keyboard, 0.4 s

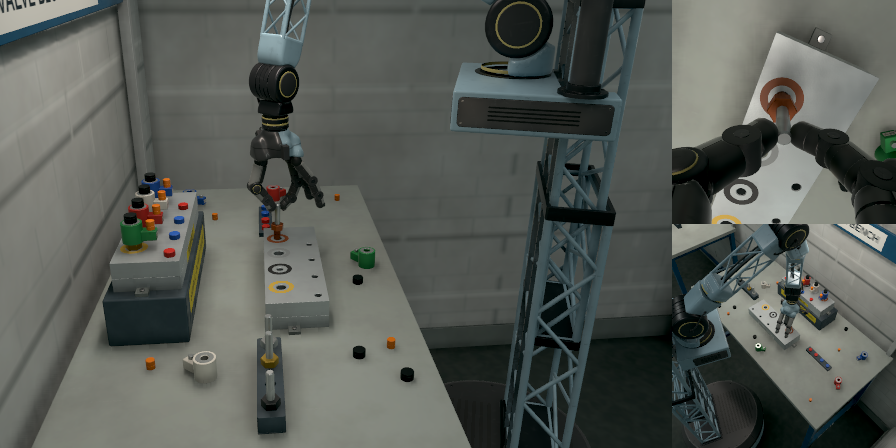R -131 532 1375, 0 100 0, 90 0 44, 7, tips 0 -16 175, 30 95 176, 0 14 177, -30 95 176. Base. Camera 684, 0 39 92, 100 -1 0

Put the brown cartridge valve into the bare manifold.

> a1 f9 x7
